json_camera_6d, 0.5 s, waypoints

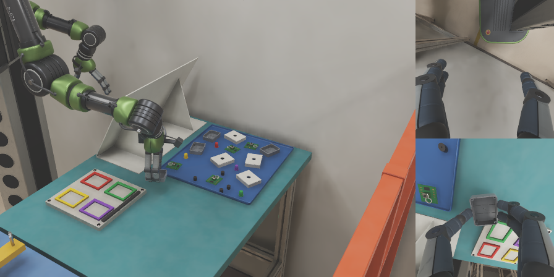R -155 101 1338, -1 86 51, -12 50 -86, 42, tips 0 -30 145, 12 29 146, -12 29 147. L -479 -195 1815, 11 87 48, -97 0 23, 126, tips 0 75 145, 12 -74 147, -12 -74 147. Base. Camera 1695, 1 -86 -50
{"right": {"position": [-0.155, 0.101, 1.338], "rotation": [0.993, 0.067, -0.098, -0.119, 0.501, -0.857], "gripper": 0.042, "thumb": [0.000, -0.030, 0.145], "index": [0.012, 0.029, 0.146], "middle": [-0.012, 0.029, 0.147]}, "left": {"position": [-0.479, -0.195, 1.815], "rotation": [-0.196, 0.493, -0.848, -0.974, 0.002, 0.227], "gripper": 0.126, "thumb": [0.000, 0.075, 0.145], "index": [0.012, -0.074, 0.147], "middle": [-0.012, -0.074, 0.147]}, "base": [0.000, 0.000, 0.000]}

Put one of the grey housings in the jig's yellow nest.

{"right": {"position": [-0.358, 0.129, 1.303], "rotation": [0.848, 0.275, -0.454, -0.531, 0.424, -0.734], "gripper": 0.027, "thumb": [0.000, -0.022, 0.144], "index": [0.012, 0.022, 0.145], "middle": [-0.012, 0.023, 0.145]}, "left": {"position": [-0.479, -0.195, 1.815], "rotation": [-0.196, 0.493, -0.848, -0.974, 0.002, 0.227], "gripper": 0.126, "thumb": [0.000, 0.075, 0.145], "index": [0.012, -0.074, 0.147], "middle": [-0.012, -0.074, 0.147]}, "base": [0.000, 0.000, 0.000]}
